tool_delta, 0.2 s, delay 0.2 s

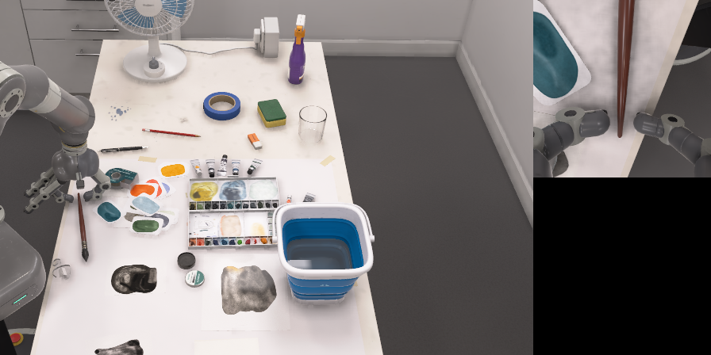R -435 1285 1255, -9 100 -2, -96 -9 -26, 23, tips 0 -25 158, 30 124 157, 0 22 160, -30 122 159. Camera 2091, 3 69 73, 100 -4 0

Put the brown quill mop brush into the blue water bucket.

R500501499500500500493t500505500i500500500m500495500r500502498
